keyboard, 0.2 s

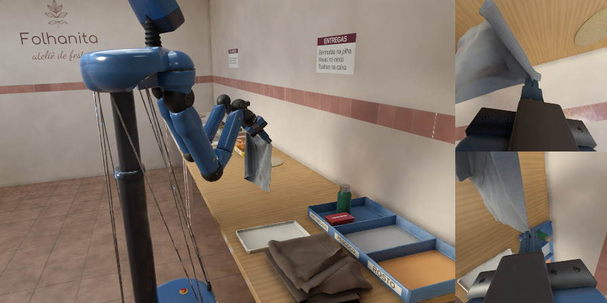R 181 385 1510, 61 77 19, 74 -64 22, 2. L 110 387 1744, 62 77 16, 10 -28 96, 2. Base. Camera 720, -1 28 96, 100 4 0

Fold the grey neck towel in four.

R> x2 L> e1 x2
